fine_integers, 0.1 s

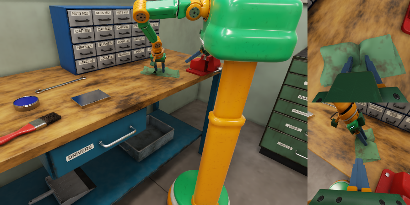R 236 145 987, 23 69 -68, 95 -30 1, 0. L 319 294 897, 52 -15 -84, -27 -96 1, 35. Camera -830 361 1293, 88 -3 -48, -1 -100 4
23646,14469,98743,-20281,-15007,-8910,0,31916,29391,89661,29099,-3955,8545,3453

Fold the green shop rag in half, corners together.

23695,14507,98734,-20282,-15007,-8905,49,31935,29395,89425,29135,-3823,8546,2753
